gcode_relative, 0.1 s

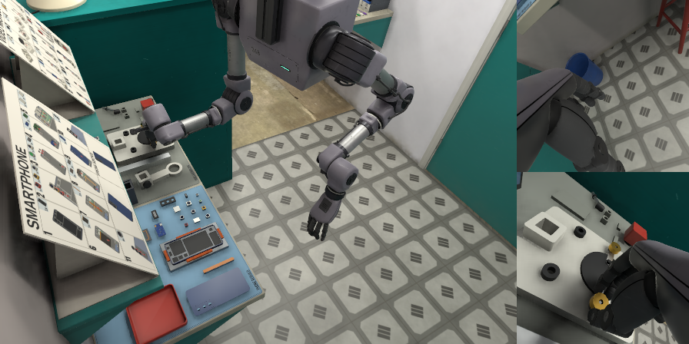R 343 -336 897, 1 0 -100, -32 -95 0, 20, tips 15 29 124, 22 64 126, 5 64 125, -12 42 56, -28 40 52. L 84 305 826, -33 10 -94, -94 8 34, 96, tips 15 12 123, 26 -105 124, 5 -106 125, -16 -106 122, -40 -102 103. Base. Camera 794 649 1857, -50 -47 -73, -72 69 5

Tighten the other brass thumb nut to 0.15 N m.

T1 G91 G1 X0.0 Y0.0 Z0.0 A-0.1 B0.1 C11.1 S21.0
T1 M100 (thumb) -0.4 -0.9 0.0
T1 M100 (index) 0.1 1.2 0.0
T1 M100 (middle) 0.0 1.4 0.1
